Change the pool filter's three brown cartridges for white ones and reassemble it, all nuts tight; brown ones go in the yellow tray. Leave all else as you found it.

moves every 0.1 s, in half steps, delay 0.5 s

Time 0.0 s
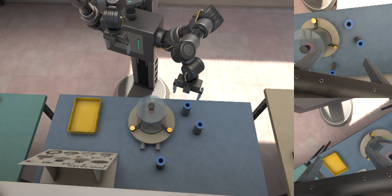C560 R456731466500600500593500462110e405669508 L543743400500600500593500462110e566676460

hold
R500498500 L500498500
R500492500e500492500 L500490500e500492500
R500482500e500482500 L500480500e500482500
R499470502e498470499 L499470502e500470500
R499462502e498462499 L499464502e502462501
R500454500e502454501 L499454502e500454500
R500446500e505450504 L500446500e496450502
R500442500e508448509 L500442500e492448504
R500448500e503452505 L500446500e496450502
R499450502e503452503 L500448500e497452500
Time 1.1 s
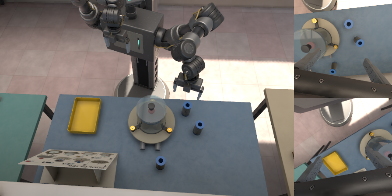C560 R456727466500600500593500462110e405664508 L543739400500600500593500462110e565671460

R499452502e500454500 L500452500e500454500
R500456500e498454499 L500456500e501454498
R500456500e498454499 L499456502e503454500
R500454500e500454500 L500454500e500454500
R500452500e500454500 L500454500e500454500
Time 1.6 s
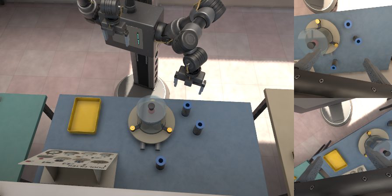C560 R456714466500600500593500462110e406652509 L543726400500600500593500462110e564659460

R499452502e502454501 L500452500e500454500
R500454500e500454500 L499454502e500454500
R500456500e498456499 L500456500e500454500
R500456500e500454500 L500454500e500454500
R499454502e498454499 L500454500e500454500
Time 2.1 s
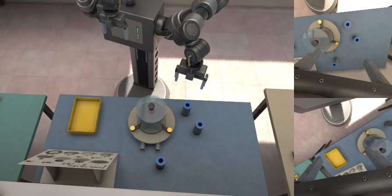C560 R456704466500600500593500462110e406642509 L543716400500600500593500462110e564650460

R499452502e500452500 L499452502e500452500
R500456500e497454497 L499456502e503454500
R500452500e502452501 L500452500e500452500
R500452500e502452501 L500450500e500452500
R500452500e500454500 L500452500e500454500
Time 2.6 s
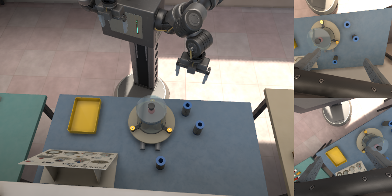C560 R456692466500600500593500462110e407629509 L543703400500600500593500462110e564636460

R499456502e498456499 L499456502e503456500
R499454502e498456499 L500456500e500456500
R500456500e500456500 L500456500e500456500
R500456500e500454500 L500454500e500454500
R500456500e498454499 L499454502e501454498
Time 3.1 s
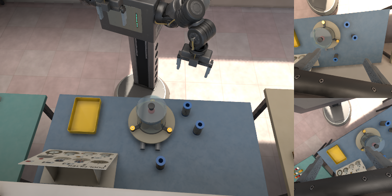C560 R456681466500600500593500462110e407620509 L543693400500600500593500462110e564627460

R500456500e497454497 L500456500e503454500
R500460500e493456492 L500462500e507456498
R499468502e492464491 L500470500e508464496
R500480500e495476493 L500480500e507476498
R500490500 L500490500
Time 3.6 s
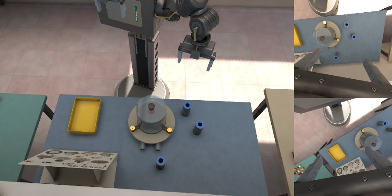C560 R456670466500600500593500462110e406609509 L543682400500600500593500462110e564616460

hold
L499498502
hold
hold
hold
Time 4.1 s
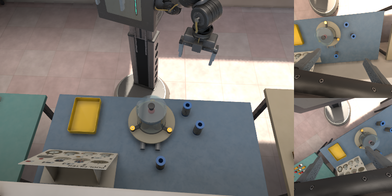C560 R456662466500600500593500462110e405599507 L543674400500600500593500462110e566607460

B501500502
B504500511
B509500525
L501500498 B514501541
L505502497 B519501554
R505500494 B523501563
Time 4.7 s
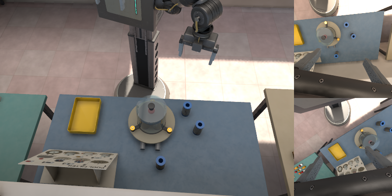C560 R456662466500600500593500462110e405599508 L543673400500600500593500462110e566607460

R505500497 B526502571
L503500500 B527502575
B527502575
B527502571
B524502566
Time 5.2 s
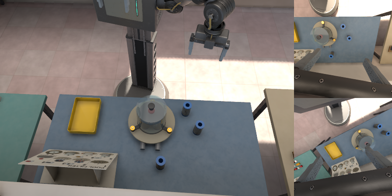C560 R463661458500600500597500475110e409599490 L559673404500600500597500475110e575607467

L497498500 B521501558
B517501546
B512501532
B506500518
R495498503 L494498501
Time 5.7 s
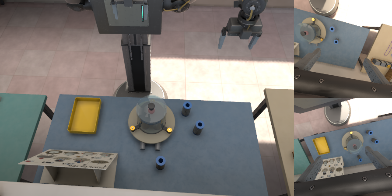C560 R481662445500600500600500498110e419599466 L587673416500600500600500499110e586607480

R492498504
L494496501
hold
hold
hold
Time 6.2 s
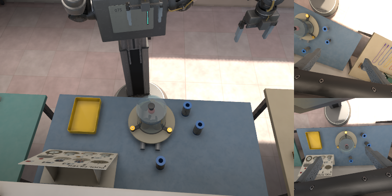C560 R494662440500600500599500513110e429599451 L603674426500600500599500513110e592607490

hold
hold
hold
hold
hold
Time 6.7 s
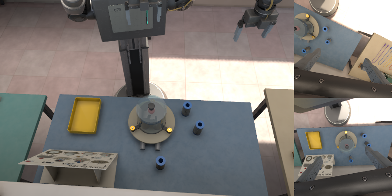C560 R493661440500600500599500513110e429599451 L602673426500600500599500513110e592607489

hold
L505500504499502502500
L508500512499504504500
L512500520498506509500
L519502528496508512500
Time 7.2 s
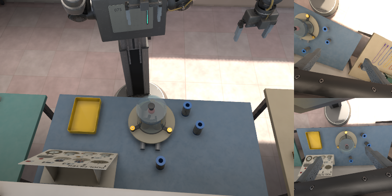C560 R493661440500600500599500513110e429599451 L602673426500600500599500514110e592607489

L525506533494512513500
L530510540492516517500
L530514545491520521500e536524555
L529518549487522526500e541530561
L527524553485526529500e545538565
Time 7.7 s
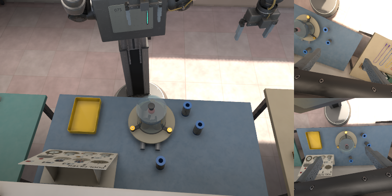C560 R493661440500600500599500513110e429599451 L603673428497600499599503511110e593607491

L523530554479530532500e553550568
L518538554475536534500
L513546551468540536500
L504554547463544537500
L493558538456548539500
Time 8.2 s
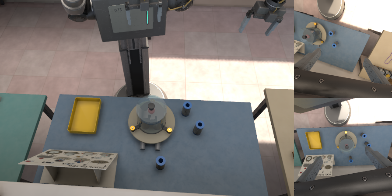C560 R493661440500600500599500513110e429599451 L610676438481598493598519496110e602613503

L480560528449550541500
L468562518443552542500
L455562508436554541500e550624515
L448560497429554540500e545628498
L441560483423554538500e540626479
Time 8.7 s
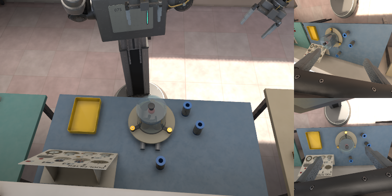C560 R493661440500600500599500513110e429599451 L614687451447583481580541456110e618633523

L439558471418550534500e531618461
L434558457415546529500e525614443
L433560446413540522500e518606430
L432562438413534515500e509596422
L430566431411532508500e502584409
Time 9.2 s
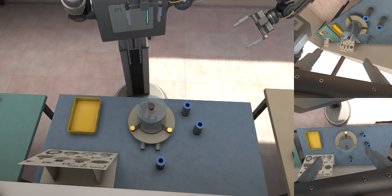C560 R493661440500600500599500513110e429599451 L604702454414546478536524410110e630663526

L428568427411528502500e495570404
L423568420407528497500e489554396
L416570417407530494500e479544386
L420564420412528491500e477530392
L416560422411530490500e471518389
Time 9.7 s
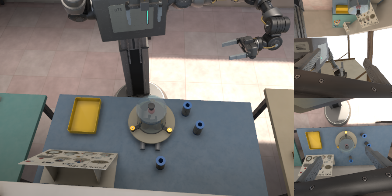C560 R493661440500600500599500513110e429599451 L588717442402515491502459409110e633688509

L417554428414532489500
L420548433415534488500
L424544438416536486500
L431538442419538486500
L437534444422542486500
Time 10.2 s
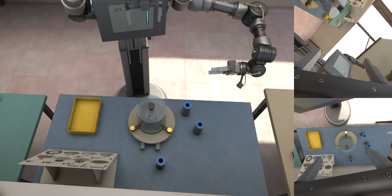C560 R493661440500600500599500513110e429599451 L570733423402517505483408464110e629698482

L446530446426542484500
L453526449429544483500
L462522454433544484500
L470518455436544484500
L477514456441542483500e455446448
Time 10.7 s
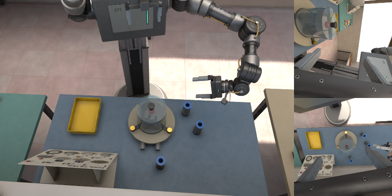C560 R493661440500600500599500513110e429599451 L553743409407532516474409531110e620696461

L483510458446542484500
L489506460453540485500
L495502462456538485500
L496500466463532485500
L500498469467530486500
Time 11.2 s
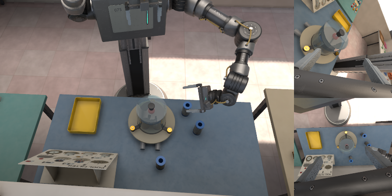C560 R493661440500600500599500513110e429599451 L542750396420555523487447584110e608686443

L502498476473526489500
L502496478479522491500
L501496483483516492500
L502498488489510494500
L501498493493506497500
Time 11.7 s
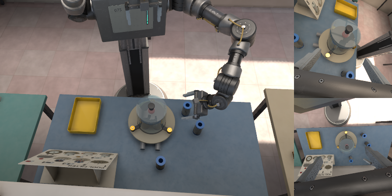C560 R493661440500600500599500513110e429599451 L539751387436574521514484598110e597674434

hold
hold
R497502497500502500483 L499504502500500500483
R483510483503510497500e473500486 L494522501
R463518463504518495466e445502473 L489546501500500500466
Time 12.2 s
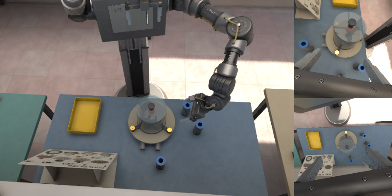C560 R493661440500600500599500513110e429599451 L540750381445582518530499595110e591668430

R443528441506528492500e419508460 L482576501
R429536425509536489463e407520446 L474594500500500500473
R426540417510540488500 L472606500
R427540418510540488475 L472608500500500500480
R435544427507538488500 L476606501
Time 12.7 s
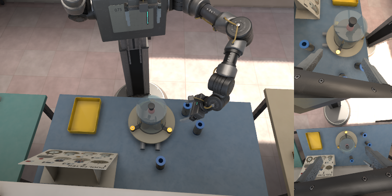C560 R490663437501600501600499507096e424599449 L539754382445582517531500595086e591671430

R443552436507540488500 L476604504
R456564446509540489500 L476602504
R466576452509540489500 L476602504
R480590461508540491500 L479586501
R491598470506540489500 L484562500
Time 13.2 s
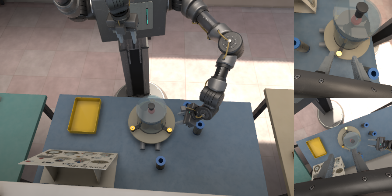C560 R473673418512599507596489476042e402607434 L533779381445582518531500595042e585688425

R501606480507538488500 L493532499
R505612484507540488500 L499512502
R505612484509540489500e475580454
R505614481509540489500e480582458
R505616478509538486500e479586462
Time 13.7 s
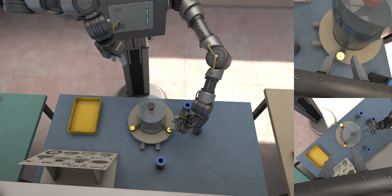C560 R466692407524597507581484444042e388623420 L528801382445582518531500595042e576704423

R503616477507538488500 L498500499
R502616478507540488500
R504614480507540488500
R504614480507540488500
R505616478507540488500
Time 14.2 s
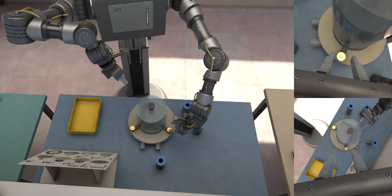C560 R467717403534594505559483421042e383640410 L527802382445582517531500595042e575705423

R503618477509540489500e490598487
R503616477509540489500e493598492
R503616477507540488500e491600498 Le498500499
R502618478507540488500
R502616478507540488500
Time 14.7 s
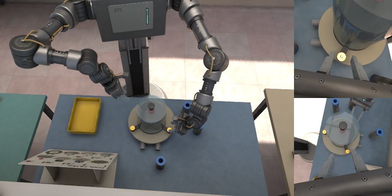C560 R469748397545589498525485404042e379668402 L527802382445582517531500595042e575705423

R502614478507540488500
R502614478506540489500
R502610476506538489500
R502592478505532491500
R501572483503524493500e505558517
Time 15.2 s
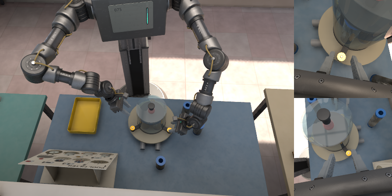C560 R469777392551586488490492401042e377693402 L527803382445582517531500595042e575705423

R502540491501514496500e504530508
R501516496500506497500e500510503
hold
hold
hold
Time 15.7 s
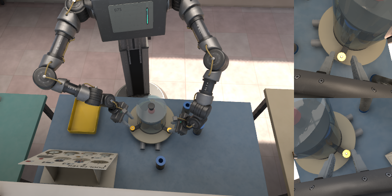C560 R470800388552583479463499407042e377711406 L527803382445582517531500595042e575705423

R504522495 L496526502
R508546491 L493552502
R510564490 L491568505
R510558490500500500494 L490560502500500500494
R507536495 L492540504
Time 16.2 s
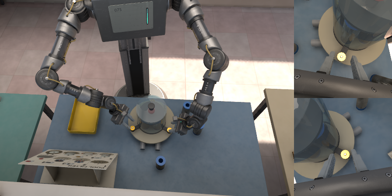C560 R470803387553582477459500409042e378715407 L527802382445582517531500595042e575705423

R503514500
hold
hold
hold
R500500500500500500464 L501500498500498500464
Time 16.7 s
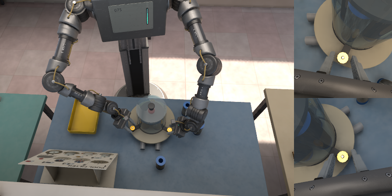C560 R472814385553582477460500409042e382722408 L525814383445582518531500595042e569713423

hold
hold
hold
R500500497499496502500 L502500501500498500500
R500498497499484502500 L502500501500484500500
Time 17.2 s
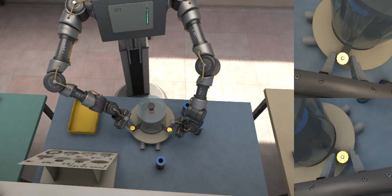C560 R472815385553582477460501408027e383723408 L525815383445582517531500595028e568715423

R498498499499468502500 L500500500500468500500
R498498499500458500500 L500500500500458500500
R498498499500456500500 L501500498500456500500
R498498499499456502500 L501498498500456500500
R498498499499456502500 L501498498502456501500
R498498499499456502500 L501498498502456501500
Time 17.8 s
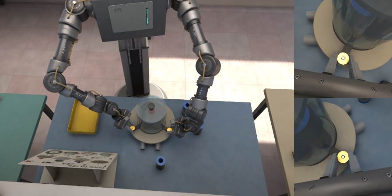C560 R472815385554582481466501406026e383722408 L525815383444582514524500597027e572715425

R498498499498458499515 L501498498502458501514
R498498499498472499506 L501498498500472500505
hold
R498498499499498502500
R497500497 L503500503
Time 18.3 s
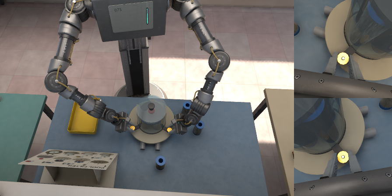C560 R472815386558582502502501400026e389717404 L525815382443582493488500599027e586718434

R483498489 L516498513
R469498485 L531496520
R468498498 L531496507
R487496513 L513498484
R528500523 L473500470
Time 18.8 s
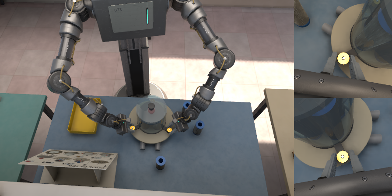C560 R472815386557582511518500402032e392716403 L525815382445582484472500596032e590719436

R560500518 L439500474
R560502502 L442500489
R528506484 L474502507
R476502476 L524502527
R440498482 L557498528
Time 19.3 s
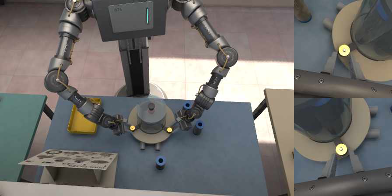C560 R467814386556582511518500402032e388715403 L530814383445582483472500596032e592718438

R438498494 L555500511
R471496510 L523502490
R524498522 L474500471
R559500517e539504493 L442500473
R562502503e552504490 L440498488
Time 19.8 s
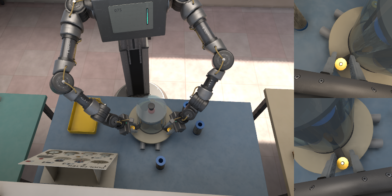C560 R473815386556582512519502402034e391716403 L525814383445582483472501596033e592719437

R528504487 L474498507
R475502474 L524500524
R438498481 L558498527
R437498493 L558500511
R470498509 L526502490
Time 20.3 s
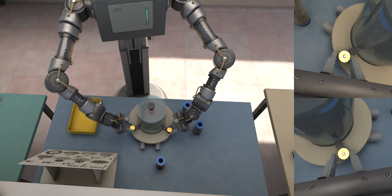C560 R472814387557582510518499402033e391715403 L525815381445582485473499596033e588719436

R528502523 L474502471
R560502518 L440502475
R563502505 L440500488
R527504486 L475498508
R476502476 L525500526
